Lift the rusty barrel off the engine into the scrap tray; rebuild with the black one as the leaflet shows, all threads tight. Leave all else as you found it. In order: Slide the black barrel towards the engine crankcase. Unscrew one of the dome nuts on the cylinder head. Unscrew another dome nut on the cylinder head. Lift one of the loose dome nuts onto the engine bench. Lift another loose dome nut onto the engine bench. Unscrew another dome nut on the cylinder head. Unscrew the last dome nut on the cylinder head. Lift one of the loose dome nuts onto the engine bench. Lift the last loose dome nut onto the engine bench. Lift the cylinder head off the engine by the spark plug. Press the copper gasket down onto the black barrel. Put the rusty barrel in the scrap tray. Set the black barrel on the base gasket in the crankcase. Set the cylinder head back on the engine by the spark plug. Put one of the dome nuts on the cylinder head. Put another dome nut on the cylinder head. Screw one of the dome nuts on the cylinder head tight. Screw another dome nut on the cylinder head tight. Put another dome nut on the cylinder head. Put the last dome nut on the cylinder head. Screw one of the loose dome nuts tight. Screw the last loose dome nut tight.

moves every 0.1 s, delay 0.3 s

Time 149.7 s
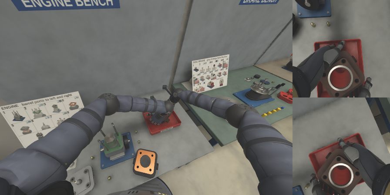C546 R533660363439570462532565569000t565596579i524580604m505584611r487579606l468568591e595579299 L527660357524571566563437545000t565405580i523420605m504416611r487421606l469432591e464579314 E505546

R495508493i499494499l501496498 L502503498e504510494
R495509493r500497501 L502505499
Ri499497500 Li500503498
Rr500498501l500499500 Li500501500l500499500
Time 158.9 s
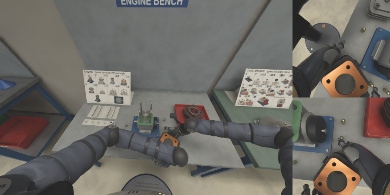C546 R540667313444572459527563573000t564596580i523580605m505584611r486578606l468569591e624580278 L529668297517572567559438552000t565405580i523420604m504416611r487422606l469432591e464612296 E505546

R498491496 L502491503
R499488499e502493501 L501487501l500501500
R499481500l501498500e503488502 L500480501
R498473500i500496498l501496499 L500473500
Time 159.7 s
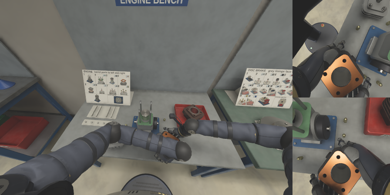C546 R537660308443571458526564572000t564596580i523586607m505585611r486580606l467573593e624578276 L532660301517572568559437551000t565405580i523415607m504416611r487420606l468428593e466608297 E505546

R498493499r500497500 Li501508496r500503499l501507497
Ri500491496l501492496 Li501509496r500503500l501507497
R497493498502500498500m501498500 Lr500503500l501507497
Ri500491496 Li500509496l502507497
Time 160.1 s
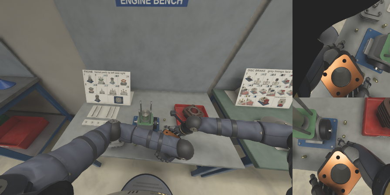C546 R538655308443571458526564572000t564596580i523583606m505584611r487579605l468571592e626575275 L532655301517571568559437551000t565405580i523417606m505416611r487421605l468429592e467607299 E505546

Rl502493496
Rm500499500r500498501 Lm499500499r500502501l502507497
Rl501493496
R497485498l501493496 L500484499i501508497
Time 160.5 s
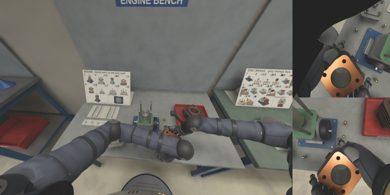C546 R538655308443571459526563573000t564596580i523581605m505584611r487578605l468570592e626575275 L532655301517571568559437551000t565405580i523419605m505416612r487422605l468431591e467607299 E505546

R496472498r500498502 L500471499r500502502l501506497
R493460498502499498500m499500500 L497460500e503480515
R490455497501497498500 L494455499499497499500r499501501e503470521
R486453497501496498500r500498501 L491453498499495499500e502464523
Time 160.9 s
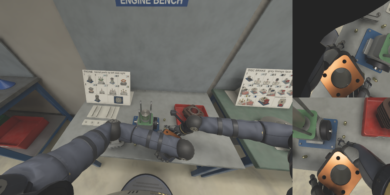C546 R537652308443571459526564573000t564596580i523581605m505583611r487578605l468569591e626575275 L531652300517571568559437551000t565405580i523419605m504416611r487422605l469432591e467606299 E505546

R482453498502494498500m500501500 L489454498499493499500e501460523
R480454498502493498500 L487454498499493499500i500507497e499459521
R480454497501494498500 L486454498499493499500e497460518
R480454497501494498500r500498500 L486454498499493499500l500505497e496460515
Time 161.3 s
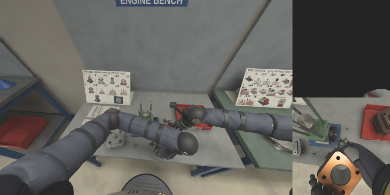C546 R534636308445571456523563574000t564596580i523580605m504583611r487578606l468568591e627568277 L528636300515571568557437553000t565405580i524420605m504416611r486422606l469432591e467595307 E505546

R480454497502493498500 L486455498499493499500e494457514
R480454499502493498500 L486455500499492499500i499507497e491455513
R479455502501493498500l501495497 L485456503499492500500r501502500l501504497e488452511
R478458509501492498500i500493497l501495498 L483459510499491500500e482448509
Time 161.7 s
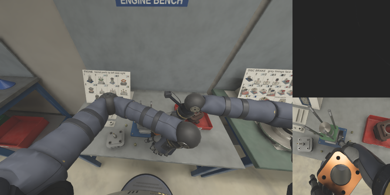C546 R527619308450571451516563576000t564596580i523580605m505584611r487579606l468568591e623561283 L522619300509571570551436558000t565405580i524420605m504416611r486421606l468432591e466579314 E505546

R476462516502492498500e474478522 L482463516499490499500e477450505
R476467522502492498500 L482468523499490498500l501504498e471454502
R476472527502491498500 L483473528499491498500e469456499
R478479530502492498500r500498500 L484480531499491499500i501507497e473462496
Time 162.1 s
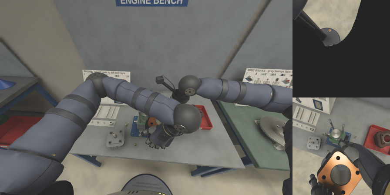C546 R517602313457572445507563577000t564596580i523580604m505584611r487579606l468568591e613552293 L514601304500571570543436564000t565405580i522420605m504416611r487421606l468432590e459553320 E505546

R479483533503492499500 L486484534499491499500r500503500e476465494
R481487534503493499500 L487487536499491499500l501504498e477477495
R482488534503493498500l501496498 L487488536499492498500e479491497
R482489532503493498500i500494498 L487490534499492498500e482498498
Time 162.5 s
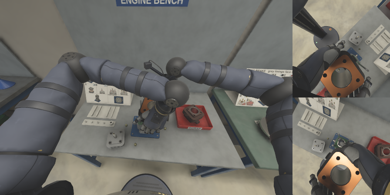C546 R510596324464572441499563577000t564596580i523580604m505584611r487579606l468568591e604549299 L508596315493571570535436568000t565405580i523420605m504416611r487421606l468432591e451540319 E505546

R482490529503493499500 L488491530499492498500
R486495520503495499500 L492495521499494499500
R492501510503498499500l500496498 L495502512l500504499
R497502501r500497499 L499503503500499499500r500503499l500503499
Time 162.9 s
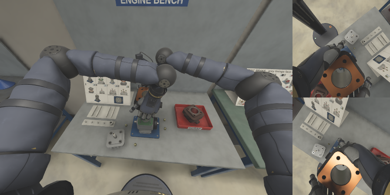C546 R503595340472572437490563577000t564596580i523580605m505584611r487579606l469568591e589549306 L502595331486571569526436572000t565405580i523420605m504416611r487421606l469432591e443535317 E505546

hold
Rl501495498
hold
L500491498i500507498
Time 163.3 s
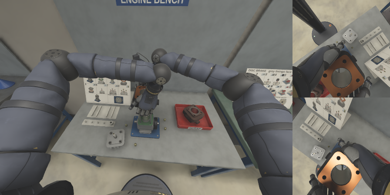C546 R500599346474572436487563576000t564596580i523580605m505584611r487579606l468569591e581552308 L499599336483571568524436573000t565405580i523420605m504416611r487421606l468431591e441538317 E505546

hold
Rl502495498 Lr499504499l501504498
hold
R499490495
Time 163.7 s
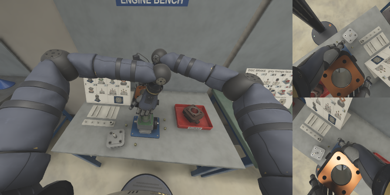C546 R500599346474572436488563577000t564596580i523580605m505584611r487579606l468569591e582552308 L499599337483571568524436573000t565405580i523419605m504416611r487421606l468431591e441538317 E505546

R498492494504500499500l501494498 L500493496500499499500r500503500
R498494494505500500500 L499496496501499499500
R498496494 L500498496i500507497
R498497495 L500498497l501504497
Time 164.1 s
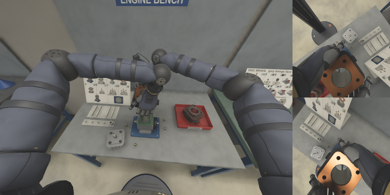C546 R500599346474572436488563577000t564596580i523580605m505584611r487579606l468569591e582552308 L499599336483571568524436573000t565405580i523419605m504416611r486422605l468431591e440538317 E505546

R499497496l501495497 L501498498500499499500r501503500
R499497496 L501498499
R499497496 L500499499r501503501
R499497496 L500498499
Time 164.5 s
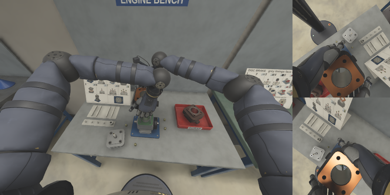C546 R500602345473573437487561578000t564596580i523580605m505584611r487578605l468568591e583554308 L499602336483570570524434572000t565405580i523419605m504416611r486422605l468431591e441540318 E505546

R499495496i501494497 L500495499
Ll501505498
Rr500498500
hold
